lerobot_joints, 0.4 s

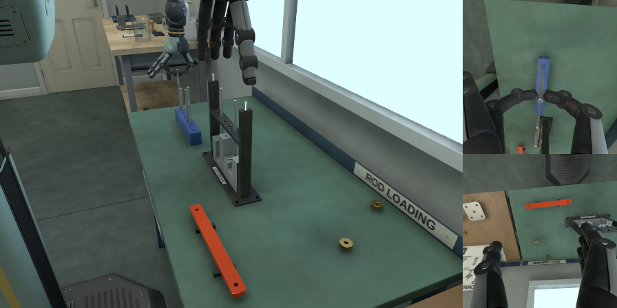R joints 160 62 -144 126 -84 29 51, 395 -364 441, 0 0 -100, 0 100 0, 126, tips 0 -75 145, 23 74 147, 0 74 147, -23 74 147. L joints 105 62 -127 99 -68 6 -55, 472 420 194, -7 0 -100, 100 0 -7, 9, tips 0 15 129, 23 -103 129, 0 -11 130, -23 -101 130. Torso joints 855. Base. Camera 213 -847 570, 31 81 -49, 93 -36 -1
{"right_j1.pos": 160.3, "right_j2.pos": 61.7, "right_j3.pos": -143.7, "right_j4.pos": 126.2, "right_j5.pos": -84.2, "right_j6.pos": 29.2, "right_j7.pos": 51.5, "right_grip.pos": 100, "right_thumb_x.pos": 0.0, "right_thumb_y.pos": -75.3, "right_thumb_z.pos": 145.1, "right_index_x.pos": 23.0, "right_index_y.pos": 73.7, "right_index_z.pos": 146.7, "right_middle_x.pos": 0.0, "right_middle_y.pos": 73.7, "right_middle_z.pos": 146.7, "right_ring_x.pos": -23.0, "right_ring_y.pos": 73.7, "right_ring_z.pos": 146.7, "left_j1.pos": 105.1, "left_j2.pos": 61.8, "left_j3.pos": -127.4, "left_j4.pos": 98.7, "left_j5.pos": -68.2, "left_j6.pos": 5.7, "left_j7.pos": -55.0, "left_grip.pos": 7, "left_thumb_x.pos": 0.0, "left_thumb_y.pos": 15.1, "left_thumb_z.pos": 128.7, "left_index_x.pos": 23.0, "left_index_y.pos": -102.7, "left_index_z.pos": 129.1, "left_middle_x.pos": 0.0, "left_middle_y.pos": -11.5, "left_middle_z.pos": 130.3, "left_ring_x.pos": -23.0, "left_ring_y.pos": -101.4, "left_ring_z.pos": 130.4, "t1.pos": 855.3, "forward.pos": 0.0, "left.pos": 0.0, "turn_left.pos": 0.0}

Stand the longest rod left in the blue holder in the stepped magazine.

{"right_j1.pos": 160.3, "right_j2.pos": 61.7, "right_j3.pos": -143.7, "right_j4.pos": 126.2, "right_j5.pos": -84.2, "right_j6.pos": 29.2, "right_j7.pos": 51.5, "right_grip.pos": 100, "right_thumb_x.pos": 0.0, "right_thumb_y.pos": -75.3, "right_thumb_z.pos": 145.1, "right_index_x.pos": 23.0, "right_index_y.pos": 73.6, "right_index_z.pos": 146.8, "right_middle_x.pos": 0.0, "right_middle_y.pos": 73.6, "right_middle_z.pos": 146.8, "right_ring_x.pos": -23.0, "right_ring_y.pos": 73.6, "right_ring_z.pos": 146.8, "left_j1.pos": 105.2, "left_j2.pos": 61.8, "left_j3.pos": -127.4, "left_j4.pos": 98.7, "left_j5.pos": -68.2, "left_j6.pos": 5.7, "left_j7.pos": -55.1, "left_grip.pos": 0, "left_thumb_x.pos": 0.0, "left_thumb_y.pos": 6.2, "left_thumb_z.pos": 123.6, "left_index_x.pos": 23.0, "left_index_y.pos": -99.7, "left_index_z.pos": 131.6, "left_middle_x.pos": 0.0, "left_middle_y.pos": 3.9, "left_middle_z.pos": 121.9, "left_ring_x.pos": -23.0, "left_ring_y.pos": -99.3, "left_ring_z.pos": 131.4, "t1.pos": 855.3, "forward.pos": 0.0, "left.pos": 0.0, "turn_left.pos": 0.0}
